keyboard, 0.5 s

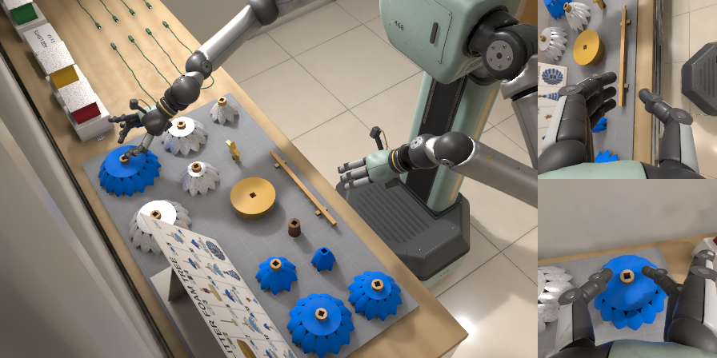R -452 1123 981, -77 50 -39, -45 -1 89, 41, tips 0 -31 145, 23 95 135, 0 29 146, -23 98 133. L 162 1094 826, -61 74 28, 76 45 46, 32, tips 0 26 145, 23 -24 147, 0 -24 147, -23 -24 147. Base. Camera 1236, -4 80 60, 100 5 0

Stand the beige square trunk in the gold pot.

L> a33 f4 w11 k5 q3 l11
